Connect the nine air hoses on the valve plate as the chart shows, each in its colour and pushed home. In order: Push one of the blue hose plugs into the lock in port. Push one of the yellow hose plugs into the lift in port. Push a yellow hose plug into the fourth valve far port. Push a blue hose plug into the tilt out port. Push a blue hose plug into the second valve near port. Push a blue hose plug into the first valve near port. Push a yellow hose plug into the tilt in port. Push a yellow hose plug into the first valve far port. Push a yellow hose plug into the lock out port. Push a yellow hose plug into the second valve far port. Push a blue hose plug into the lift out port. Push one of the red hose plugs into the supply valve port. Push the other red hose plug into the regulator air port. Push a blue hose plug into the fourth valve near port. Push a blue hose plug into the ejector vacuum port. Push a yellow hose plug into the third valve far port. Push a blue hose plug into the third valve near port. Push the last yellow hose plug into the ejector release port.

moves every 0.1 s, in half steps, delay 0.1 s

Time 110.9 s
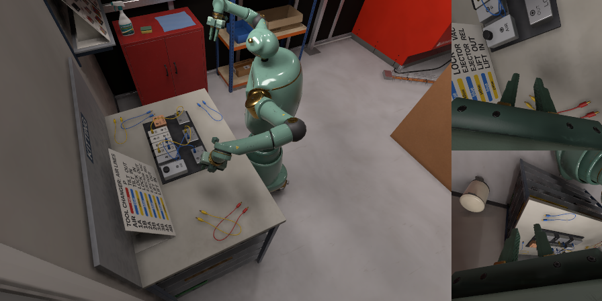C554 R482720643477590464585500447027e560700669 L480744402461590521592540500028e570678407

L496536436535440507500e508546486
L496538436538442507500e509562482
L495542438541444506500e508578481
L495550438543446503500e504586482
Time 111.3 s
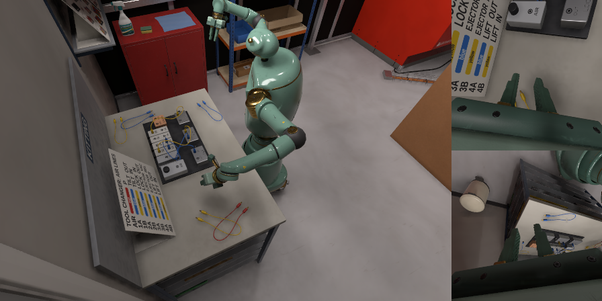C554 R482720643477590464585500447027e560700669 L479752389448581525580536548028e572688404

L495556438543448503500e497592485
L495564441544452502500e491594488
L497574445543456503500e486596492
L497584455536464503500e481598498
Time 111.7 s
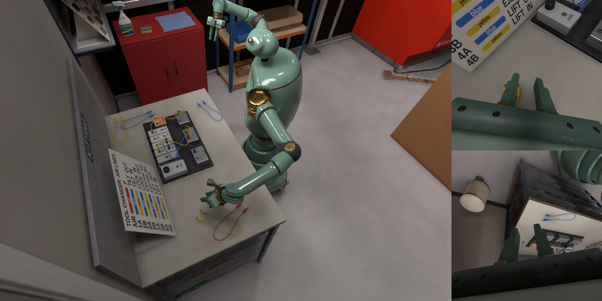C554 R482720643477590464585500447027e560700669 L478765376436571530555515582028e571707401

Re496504502 L499586466527474501500e479596504
L499570482516484499500e482574506
L499546492e488548506
L502524497501498498500e495526506
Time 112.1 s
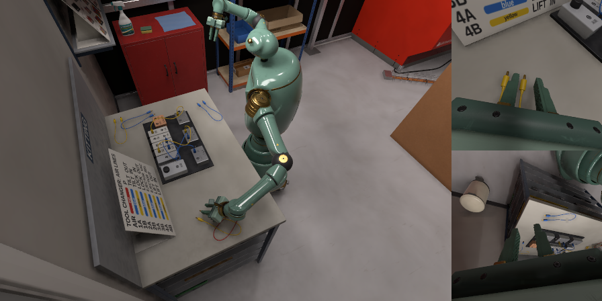C554 R482720643478590464585500447027e560700669 L476781370431565531541500591028e566728401

hold
hold
hold
hold
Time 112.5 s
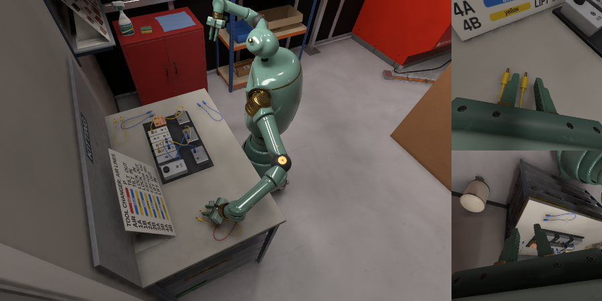C554 R482720643478590464585500447027e560700669 L477782370431565531541500591028e566729401

hold
L496516502e495518504
L489530504e487536507
L490534503
L497530500
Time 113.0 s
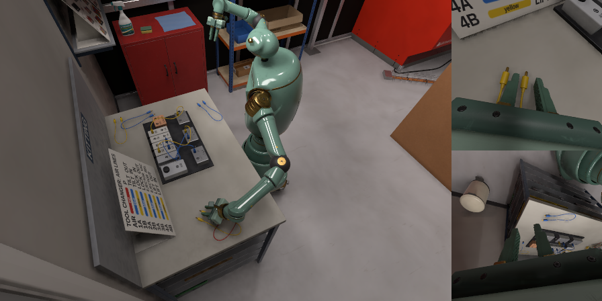C554 R482720643477590464585500447027e560700669 L476786371431565531541500591028e564733402

L503522500
L502512501
L500504500
hold
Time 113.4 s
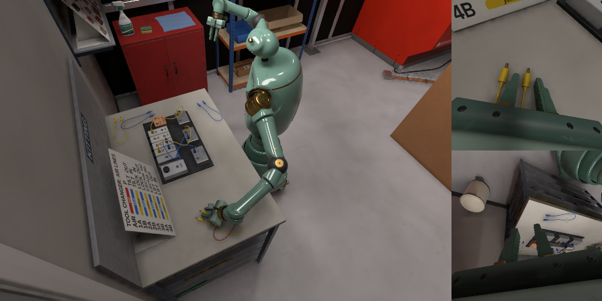C554 R482720643477590464585500447027e560700669 L475790371431565531541500591028e563735403

L500504500498502499500
L500504500498502499472
hold
hold
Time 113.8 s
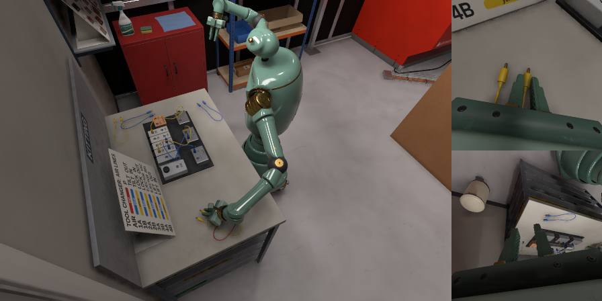C554 R482720643477590464585500447027e560700669 L475790371431566531542500591013e563735403

hold
hold
hold
L497482500
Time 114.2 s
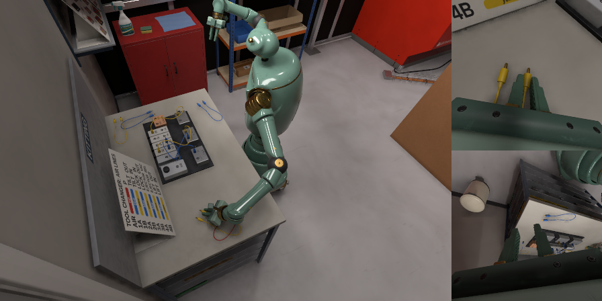C554 R482720643477590464585500447027e560700669 L475790371431566532542500591013e563735403

L497460508497502500500
L495440526485514506500
L494432543473528512500
L493436555462540516500e533498510
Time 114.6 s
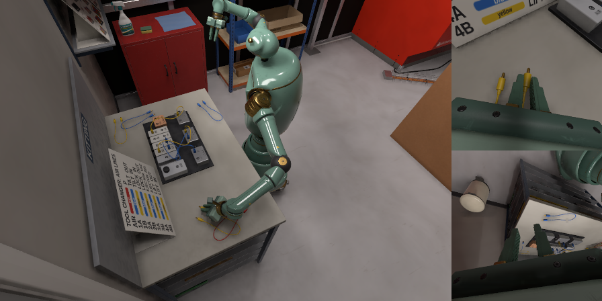C554 R482720643477590464585500447027e560700669 L475782374432566531547508588013e566732402

L491448557458546518500
L490458558457550520500
L491462557457550520500
L491466557457550520500
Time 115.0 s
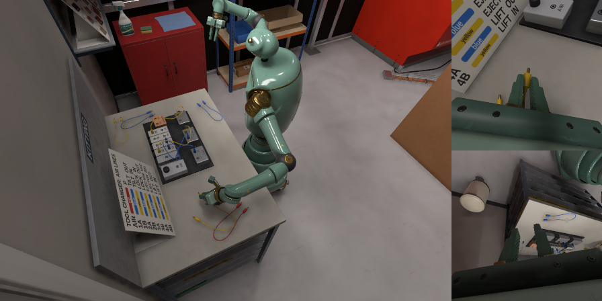C554 R482720643477590464585500447027e560700669 L473770387433567532570543556013e573732405

L490468555455550518500e502516507
L491472554457550520500e499520507
L492474552457552520500e498518506
L492474552457552520500e498512503
